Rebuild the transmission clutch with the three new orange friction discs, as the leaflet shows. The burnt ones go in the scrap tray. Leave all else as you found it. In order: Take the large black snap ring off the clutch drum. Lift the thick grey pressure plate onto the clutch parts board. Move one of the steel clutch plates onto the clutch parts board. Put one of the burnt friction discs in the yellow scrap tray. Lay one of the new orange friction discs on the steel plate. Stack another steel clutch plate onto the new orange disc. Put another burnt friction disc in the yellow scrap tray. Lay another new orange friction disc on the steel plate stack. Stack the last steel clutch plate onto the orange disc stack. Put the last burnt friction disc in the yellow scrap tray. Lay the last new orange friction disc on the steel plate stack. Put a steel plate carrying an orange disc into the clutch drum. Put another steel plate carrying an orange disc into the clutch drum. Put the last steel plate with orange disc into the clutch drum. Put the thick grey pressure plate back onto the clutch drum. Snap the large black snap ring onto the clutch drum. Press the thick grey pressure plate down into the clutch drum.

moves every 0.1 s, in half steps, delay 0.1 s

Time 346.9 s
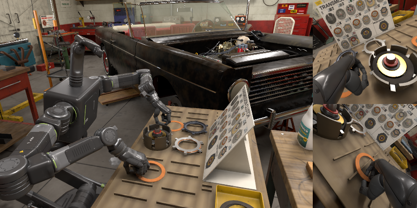C523 R475657435500600500600500509004t517533607i518560609m506543574r490540566l479539560e393608377 L502645512492595471404501528000t517460606i519450607m507456568r490459560l479459555e474607612

Rt500501498i500497497m500500499r500500499l500500499
Rt501506497i501494496m500500497r500500497l500500498
Rt501508497i502492496l500500497
Rm500500497r500500497
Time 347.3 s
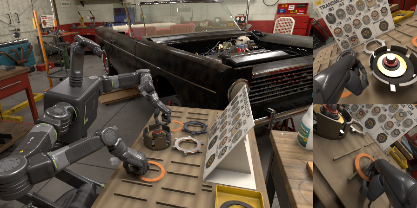C523 R475657434500600500600500509003t518533605i519558607m506543572r490540564l479539558e393608377 L502645512492595471404501528000t517460606i519450607m507456568r490459560l479459555e474607612

Rt501508497i501491497m500500497r500500497l501501497
Rm500500497r500500497
Rt501508496m500500497r500500497l500501498
Rt500505498i501495498m500500497r500500497l500500498
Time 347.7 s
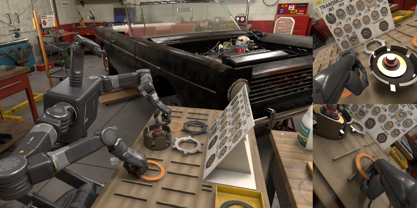C523 R475657434500600500600500509000t518539604i520551605m507543568r490540561l480540555e393608377 L502645512492595471404501528000t517460606i519450607m507456568r490459560l479459555e474607612

Rm500500497l500500498
Rt499498503i499501503m500500507r500500507l500499506
R500496502t499502502
R500494502i500500502
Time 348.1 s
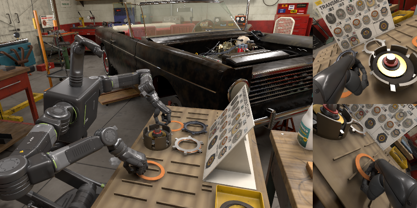C523 R475657434500600500600500509000t518538605i519551607m507543570r491540563l479539557e393608377 L502645512492595471404501528000t517460606i519450607m507456568r490459560l479459555e474607612

R500490502t500505500i500499500
R498486502t501503498i501497498r499500500
R498484502t501506496i501493496m500500498r500500497l500500498
R498482502t501509494i502490494m500500497r500500497
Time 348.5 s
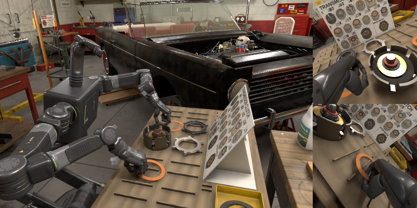C523 R475655435500600500600500509000t518541606i519552608m507543574r490540566l479539560e393608377 L502645512492595471404501528000t517460606i519450607m507456568r490459560l479459555e474607612

R498482502m500500497r500500497l501500497
R498484502m500500497r500500497
R500486502m500500497r500500497l501501497
R500486502m500500497r500500497
